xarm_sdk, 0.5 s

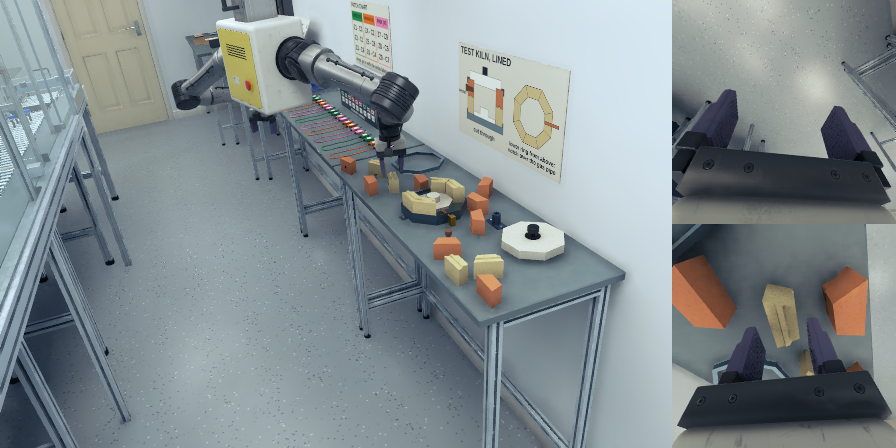R 234 -357 931, 0 0 -100, -87 49 0, 49. L 170 523 882, 0 0 -100, 50 -87 0, 94. Base. Camera -732 -1691 1636, 42 77 -48, 84 -53 -12
right.set_servo_cartesian([234.5, -356.8, 930.9, -179.8, -0.1, -119.7])
right.set_gripper_position(439)
left.set_servo_cartesian([169.7, 522.6, 882.0, -179.9, 0.1, 30.1])
left.set_gripper_position(850)
base.move(0.0, 0.0, 0.0)

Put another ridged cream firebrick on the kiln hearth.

right.set_servo_cartesian([234.8, -357.1, 931.2, -179.8, 0.0, -119.6])
right.set_gripper_position(412)
left.set_servo_cartesian([170.0, 522.5, 882.0, -179.9, 0.1, 30.1])
base.move(0.1, -0.1, 0.0)
